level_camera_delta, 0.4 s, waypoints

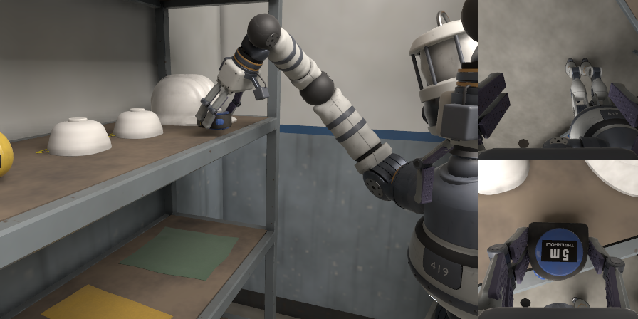R -54 112 913, -46 80 39, 63 -2 78, 71. L 268 174 418, 0 100 0, -39 0 92, 120. Camera 1309, 0 23 97, 100 0 0

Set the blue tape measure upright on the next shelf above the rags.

R490486496519472490490 L500500500
